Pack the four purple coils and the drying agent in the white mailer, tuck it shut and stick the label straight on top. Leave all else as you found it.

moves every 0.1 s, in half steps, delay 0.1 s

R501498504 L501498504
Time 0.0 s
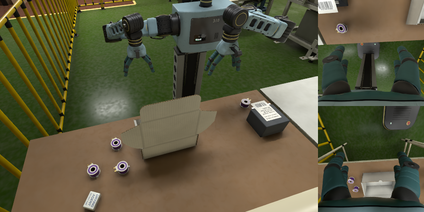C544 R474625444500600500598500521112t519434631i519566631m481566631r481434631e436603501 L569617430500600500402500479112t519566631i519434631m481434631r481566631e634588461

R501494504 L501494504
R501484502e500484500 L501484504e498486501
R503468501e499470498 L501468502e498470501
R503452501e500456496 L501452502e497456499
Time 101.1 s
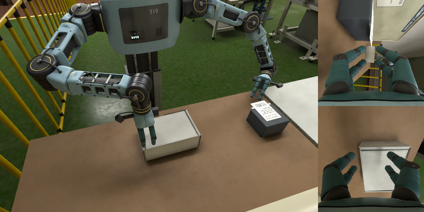C544 R485639359500600501472499596069t518457631i519543631m481543631r481457631e411582378 L619653427445509417495400492022t518519631i519481631m481481631r481518631e604587483

hold
hold
Rt500510500i500491500m500491500r500510500 L483500479e505496489
Rt500512500i500488500m500488500r500512500 L472504459
Rt500512500i500488500m500488500r500512500 L463504451
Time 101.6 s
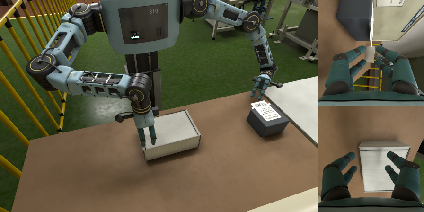C544 R485639360500600501472499596060t518462631i519539631m481539631r481461631e411582378 L618654425445509417495400493022t518519631i519481631m481481631r481518631e604586482

Rt500512500i500488500m500488500r500512500 L466504456500500500500
Rt500512500i500488500m500488500r500512500 L473500462
Rt500512500i500487500m500488500r500512500 L478500467
Rt500512500i500487500m500487500r500512500 L485498477
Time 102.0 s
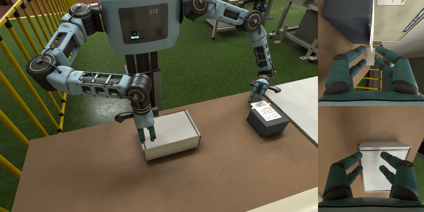C544 R485639359500600501472499596030t518478631i519525631m481525631r481475631e411582378 L612654418445508417496400493022t518519631i519481631m481481631r481518631e605585481

Rt500510500i500487500m500487500r500512500
Rt500505500i500494500m500494500r500505500
Rt500503500i500495500m500495500r500505500
Rt500503499i500495498m500495498r500504498
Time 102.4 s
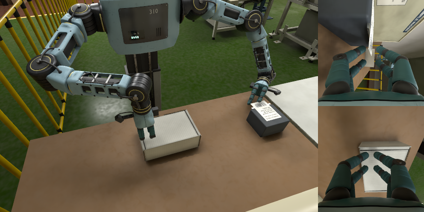C544 R485639359500600501472499596008t518488631i519512632m481513631r481486631e411582378 L611654415445509417496400493022t518519631i519481631m481481631r481518631e605585480

Rt500508496i500487494m500487494r500513494
Rt500502499i500495498m500496498r500504499
Rt500505498i500491496m500492496r500508497
Rt500509496i500486493m500487494r500513494
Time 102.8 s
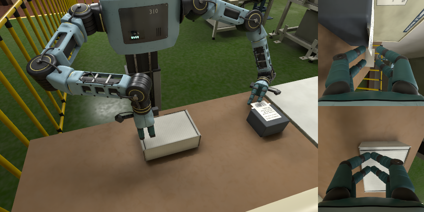C544 R485639359500600501472499596000t518494629i519505629m481505628r481494629e411582378 L611654415445509417495400493022t518519631i519481631m481481631r481518631e605585480

Ri500486493m500486493r500514493
Rt500497502i500505503m500505503r500496503
hold
R496500501i500505502r500497502
hold
Rm500501500
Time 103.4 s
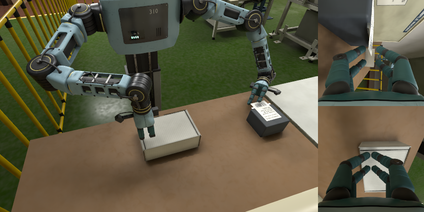C544 R485639359500600501472499596002t518491631i519509631m481510631r481490631e411582378 L611654415445509417496400493022t518519631i519481631m481481631r481518631e605585480

Lt500496501i500505500m500505500r500495500
hold
Lt500495500i500506500m500505500r500495500
Lt500494500i500506500m500505500r500495500
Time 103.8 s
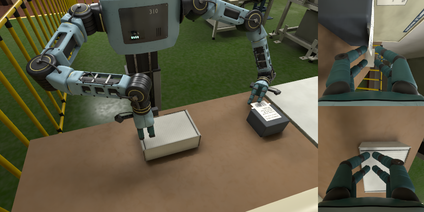C544 R485639359500600501472499596003t518491631i519510631m481510631r481490631e411582378 L611654415445509417495400493012t518514631i519486631m481486631r481514631e605585480

Lt500494500i500505500m500505500r500495500
Lt500495500i500506500m500505500r500495500
Lt500494500i500506500m500505500r500495500
Lt500495500i500506500m500505500r500495500
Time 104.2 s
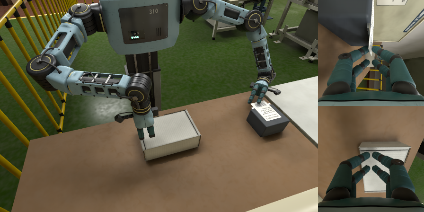C544 R485639359500600501472499596003t518491631i519510631m481510631r481490631e411582378 L611654415445509417496400493000t518508631i519492631m481491631r481509631e605585480

Lm500505500r500495500
Lt500488493i500518490m500517491r500483491e497510510
Lt500477485i500534475m500532477r500468476
Lt500469476i500543459m500541462r500459461e494516521
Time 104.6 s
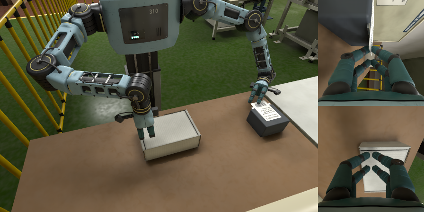C544 R485639359500600501472499596003t518491631i519510631m481510631r481490631e411582378 L611654415445509417496400493000t518506631i519494631m481495630r481505631e604586482

L498498501t500470478i500542461r500460462e492516523
Li500542461e491518527
Re501492498 Le489518524
Le489520524
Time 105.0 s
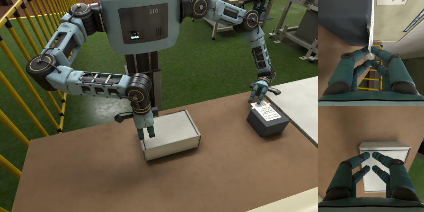C544 R485639359500600501472499596003t518491631i519510631m481510631r481490631e411582378 L611654415445509417495400493000t518504630i519495631m481495630r481504630e603588486

Le488522524
Le485524525
Le483528526
Le478532527
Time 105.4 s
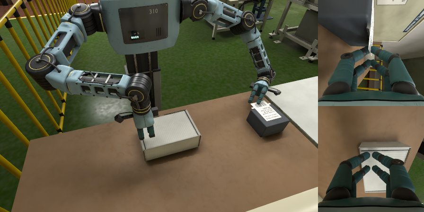C544 R485639359500600501472499596003t518491631i519510631m481510631r481490631e411581378 L611654415445509417495400493000t518504630i519495631m481495630r481504630e601592490

Le474536528
Le470542525
Le467546522
Le464548519
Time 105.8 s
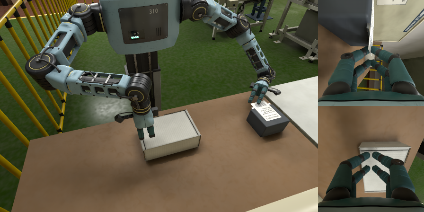C544 R485639359500600501472499596003t518491631i519510631m481510631r481490631e411581378 L611654415445509417495400493000t518504630i519495631m481495630r481504630e596598495

Le461552514
Le458554510
L499488502e464542509
L499472502
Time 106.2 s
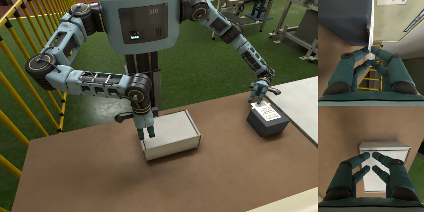C544 R485639359500600501472499596003t518491631i519510631m481510631r481490631e411581378 L611654415445509417495400492000t518504630i519495631m481495630r481504630e590606497

L490448499
L470428494
L445420487
L422426481
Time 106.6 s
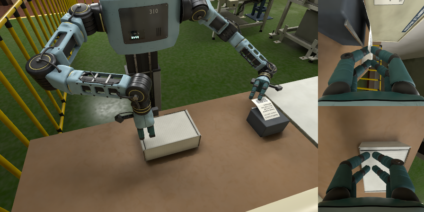C544 R485639360500600501472499596003t518491631i519510631m481510631r481490631e411581378 L606643414445509417495400492000t518504630i519495631m481495630r481504630e588603505

L398444477
L379466472
L365480470t500472480i500542460
L357490470
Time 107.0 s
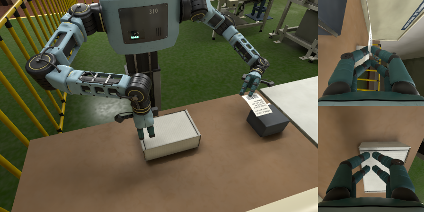C544 R485639359500600501472499596003t518491631i519510631m481510631r481490631e411581378 L589637409445510417495400492000t518504630i519495631m481495630r481504630e583601514

L355492470e471508523
L356496472e477508515
L357496470
L357494470
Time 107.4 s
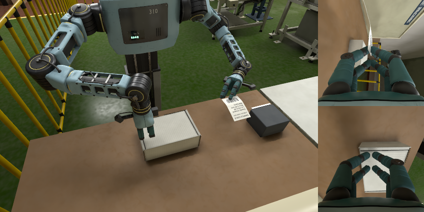C544 R485639359500600501472499596003t518491631i519510631m481510631r481490631e411581378 L566637404445509417495400492000t518504630i519495631m481495630r481504630e578602518

L357492470
L356494474
L355494476
L358494474
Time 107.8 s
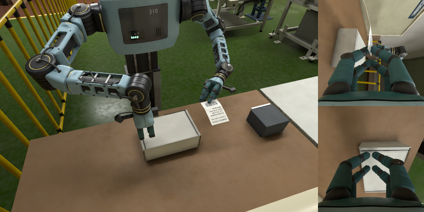C544 R485639359500600501472499596003t518491631i519510631m481510631r481490631e411581378 L542636398445509417495400493000t518504630i519495631m481495630r481504630e575606516

L358494473
L356494474
L356498474502502501500
L358504473506502502500
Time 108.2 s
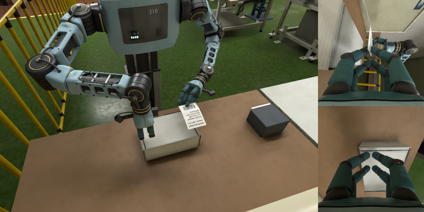C544 R485639359500600501472499596003t518491631i519510631m481510631r481490631e411581378 L518635393446508416496400493000t518504630i519495631m481495630r481504630e575613508

L376510475513504506500t500473481i500542459
L408518482525504507500e559508371
L445526489539504508500e569482373
L474530495549504509500e572462385
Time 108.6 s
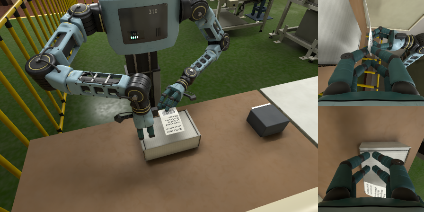C544 R485639359500600501472499596003t518491631i519510631m481510631r481490631e411581378 L501637388445514418501402482000t518504630i519495631m481495630r481504630e582617489

L494530500555502511500e567452398
L501528502557502513500e558448408
L503524503557502513500e547448417
L504522501557502513500
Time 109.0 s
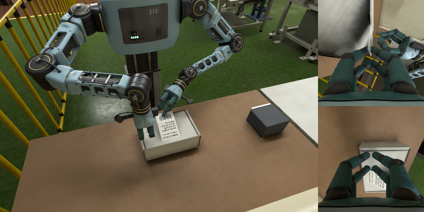C544 R485639359500600501472499596003t518491631i519510631m481510631r481490631e411581378 L500641388442534426509412453000t518504630i519495631m481495630r481504630e592609474

L504518501547502510500
L501512502531502506500
hold
R499498504 Lt501473482i500543458
